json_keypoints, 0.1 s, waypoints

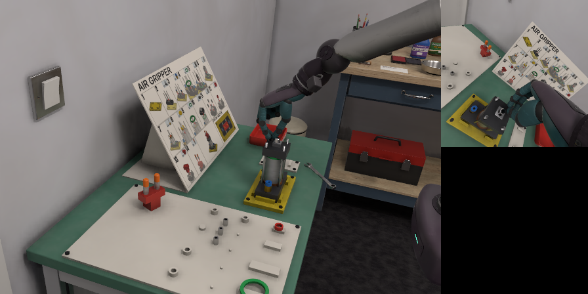R 512 -61 149, 0 0 -100, 100 5 0, 0, tips 19 40 124, 24 54 125, 5 52 124, -10 43 56, -22 42 51. Base. Camera 345 881 588, 27 -85 -46, -94 -33 6
{"arm": {"points": [511.8, -61.2, 268.8, 501.8, -61.8, 148.8, 521.7, -60.8, 148.8], "thumb": [18.9, 39.7, 123.6], "index": [24.0, 54.0, 124.7], "middle": [5.5, 51.9, 124.2], "ring": [-10.0, 43.1, 56.0], "little": [-22.1, 41.8, 50.7]}, "base": [0.0, 0.0, 0.000]}

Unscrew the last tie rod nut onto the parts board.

{"arm": {"points": [513.4, -62.1, 269.3, 505.0, -66.5, 149.2, 522.4, -56.7, 149.3], "thumb": [16.6, 49.2, 120.2], "index": [22.3, 49.6, 122.6], "middle": [5.5, 48.5, 122.3], "ring": [-10.1, 43.2, 55.9], "little": [-21.7, 41.8, 50.4]}, "base": [0.0, -0.2, -0.001]}
